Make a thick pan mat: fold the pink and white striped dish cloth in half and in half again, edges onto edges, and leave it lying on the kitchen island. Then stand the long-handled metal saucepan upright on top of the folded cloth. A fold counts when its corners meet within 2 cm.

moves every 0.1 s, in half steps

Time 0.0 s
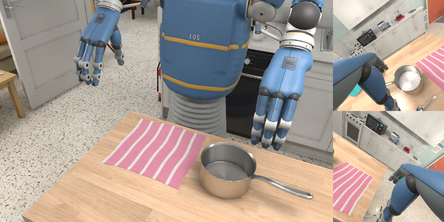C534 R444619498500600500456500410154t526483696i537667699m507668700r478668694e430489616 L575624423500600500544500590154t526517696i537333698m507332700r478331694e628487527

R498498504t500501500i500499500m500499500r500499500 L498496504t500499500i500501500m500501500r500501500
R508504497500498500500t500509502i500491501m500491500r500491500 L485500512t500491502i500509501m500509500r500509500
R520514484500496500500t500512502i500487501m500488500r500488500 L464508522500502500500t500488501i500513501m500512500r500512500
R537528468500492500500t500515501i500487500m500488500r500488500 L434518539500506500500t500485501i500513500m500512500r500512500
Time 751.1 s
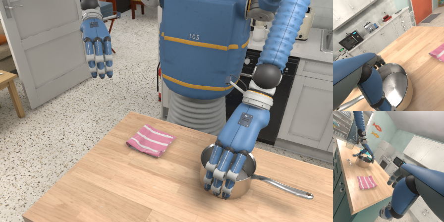C534 R438630519509594467522466409100t526512698i537638700m507638699r478639694e403504647 L550666416501600501557499582154t526553671i537310682m507309684r478308677e611514497

Lt500499501i500513510m500513510r500513510
L500500502i500513510m500513510r500513509
Li500513509m500513509r500512509
Li500513508m500513508r500511507
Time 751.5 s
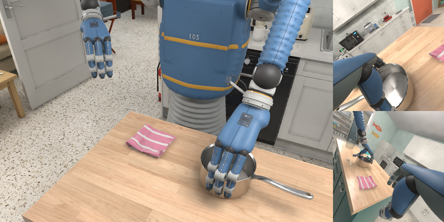C534 R438630519509594467522466409100t526512698i537638700m507638699r478639694e403504647 L550666416500600500557500582154t526554671i537321693m507325696r478324690e612514497

Li500501500m500513505r500512505
Li500501498m500513502r500513503
Lm500512500r500510502
Lm500512500r500512501
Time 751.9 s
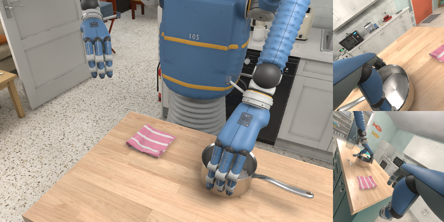C534 R438630519509594467522465409100t526512698i537638700m507638699r478639694e403504647 L550665416501600501557499582154t526553671i537323692m507342699r478339694e612514497

R502496502 Li500498499m500512500r500512500
Lt500495503i500502501m500501500r500496500
Lt500486509i500510503m500503500
Lt500478514i500516505m500506501
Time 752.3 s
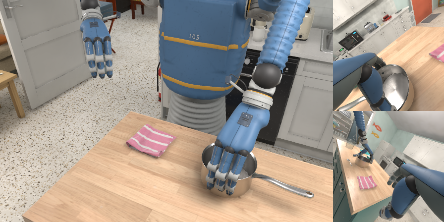C534 R438630519509594467522466409100t526512698i537638700m507638699r478639694e403504647 L550665416501600501557498582154t526550674i537329694m507342699r478338694e611513497

Lt500483511i500511504
Lt500487505i500507504m500513501r500503500
Lt501492502i500509504m500515500r500505500
Lt502495502i499513505
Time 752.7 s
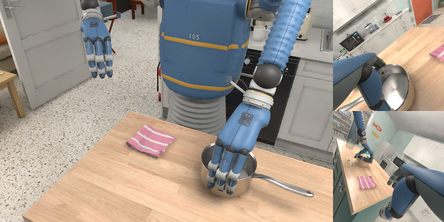C534 R438630519509594467522466409100t526512698i537638700m507638699r478639694e402504647 L550665416500600499558501582154t528533684i537329696m507342700r478341694e612514497

Li499516505
Lt498496501i499517505
hold
Li499519505m501516500
hold
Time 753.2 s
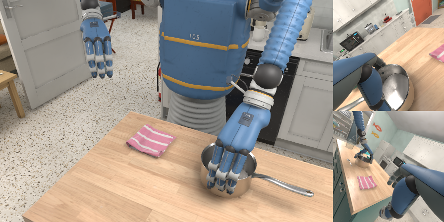C534 R438630519509594467522466409100t526512698i537638700m507638699r478639694e402504647 L550665416499600499558501582154t528534684i537329696m506343700r478342694e613514497

Lt497495502i499519505m501517500
hold
Lt496495502i499520505
hold
L502500504t496494502i499520505m501518500
L502480504500500500500
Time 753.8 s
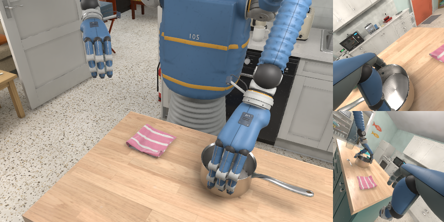C534 R438630519509594467522466409100t526512698i537638700m507638699r478639694e403504647 L550665416500600500557501582154t527535684i537332696m507344700r478342694e613514497

L499454506
L486424518
L465406532
L437418551t500491506i499520506m501521499r500505500
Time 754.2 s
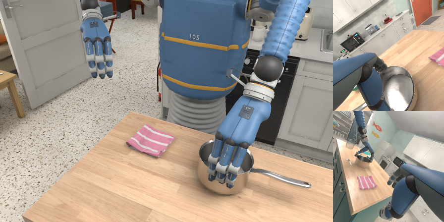C534 R438630518509594467522466409100t526512698i537638700m507638699r478639694e403504647 L549659417499600500557501582154t525534684i537341699m507350700r478342694e613508501

L415446567t503474511i500512504m500514499r500511500
L399472577t503473509i500508501m500508499r500511500
L396486579t501511496i501482496m500495500r499500500
L422492560500502500500t500516497i501488496r500504500
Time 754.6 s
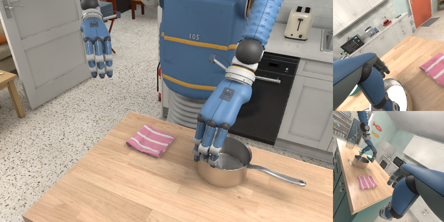C534 R438630519509594467522466409100t526512698i537638700m507638699r478639694e403504647 L534650428499600499557501582125t527512695i537354703m507367699r478352694e598500510

Lt500505502i500497497r500505500
Lt500491506i500506499r500510500
Lt500488505i500509499r500504500
Lt500488502i500510499r500504500
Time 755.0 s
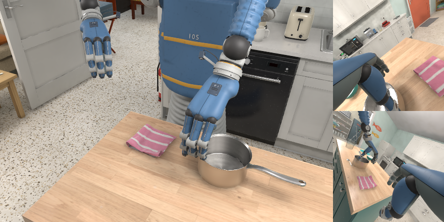C534 R438630519509594467522465409100t526512698i537638700m507638699r478639694e403504647 L529650433500600498558501582136t526518696i537351700m507362699r478359694e593499513

Lt500490501i500510499
Lt500489500i500505500
Lt500488500
R502496502 L502496502t500487500
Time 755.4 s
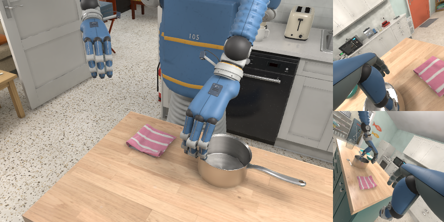C534 R438630519509594467522466409100t526512698i537638700m507638699r478639694e403504647 L529650433499600499558501582115t526503698i537362699m507362699r478361694e593499513

R504496502 Lt500488500
Lt500491501i500506500m500503500
Lt500498500i500501500m499500500
L506494501500502500500t500506500i500491500m500492500r500493500
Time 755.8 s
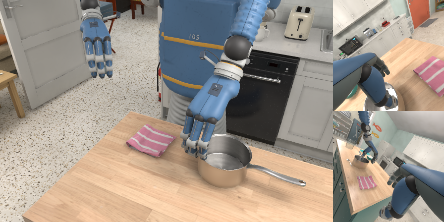C534 R438630519509594467522465409100t526512698i537638700m507638699r478639694e403504647 L529650433499600499558501582098t526489699i537366700m507364699r478361694e593499513

L512484499500510500500t500515499i500482500m500483500r500484500
L518470498500522500500t500521500i500477500m500477500r500481499
L527454493500534500500t501521498i500476498m500475499r500480498
L535448492502542500500t500523492i500476492m500478494r500478495
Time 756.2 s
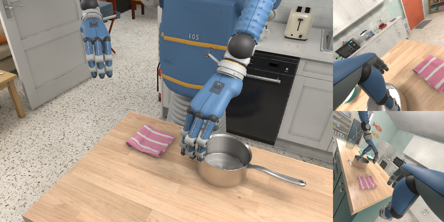C534 R438630519509594467522465409100t526512698i537638700m507638699r478639694e403504647 L530647432500600499565501576149t527512698i537337699m507338700r478340693e602499511

L539454490502546500500t500525488i500472485m500478488r500478491
L539468492502548500500t498525486i500478484m500474481r500474483
L539482492502548502500t497523483i500482484m500475480r500475481
L538492494502548502500t500514488i500489489m500485487r500484486
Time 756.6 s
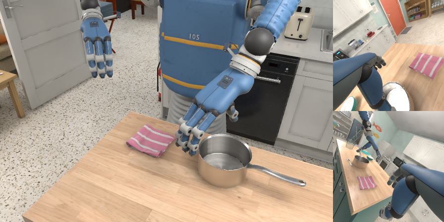C534 R438629519509594466522465409100t526512698i537638700m507638699r478639694e402504647 L536641431501600500583499556154t525544681i537308681m507306679r478307676e625505505

L538494494500548502500i500491491m500494494r500491492
L538494494500548502500t502502496
L538494494500548502500m500499499r500498498
L538494494502548504500t500501498
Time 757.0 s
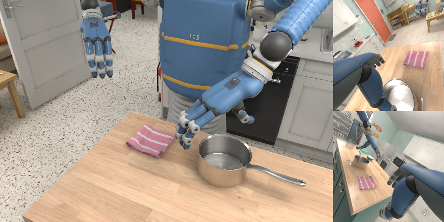C534 R439630518509594466522465409100t526512698i537638700m507638699r478639694e402504647 L541641430501600499595499532154t527551672i537299672m507299673r478299668e643518498

L538494494502546502500
L538496494502546502500
L536498494500546502500
L532506497500544502500
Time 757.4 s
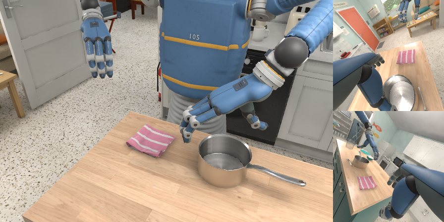C534 R439629518509594467522465409100t526512698i537638700m507638699r478639694e403504647 L546641429501600500600499509154t526551672i537299672m507299673r478298667e652531494

L522522500500532502500
L514532501502518500500
L506528501
L502514502
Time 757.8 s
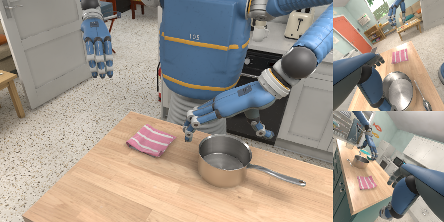C534 R439630518509594467522465409100t526512698i537638700m507638699r478639694e403504647 L550644428500600500600500491154t526551672i537299672m507299673r478298667e653538491

L500502504500500500500
hold
L500496504
hold
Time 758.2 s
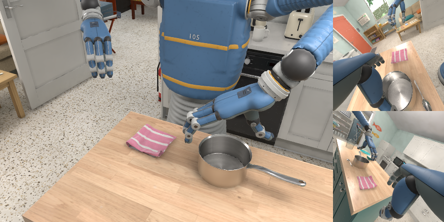C534 R439629519509594467522466409100t526512698i537638700m507638699r478639694e403504647 L550645428500600500600500490154t526551672i537299672m507299673r478298667e653538490

L500508502
L500524502
L500546504
L500564504
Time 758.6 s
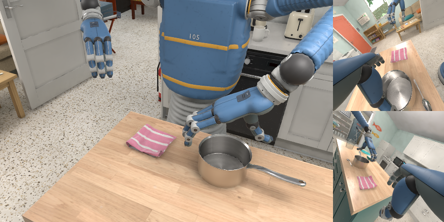C534 R439630518509594467522466409100t526512698i537638700m507638699r478639694e403504647 L550650428500600500600500490154t526551672i537299672m507299673r478298667e652540490

L498576504
L498580502
L500572502
L500558502
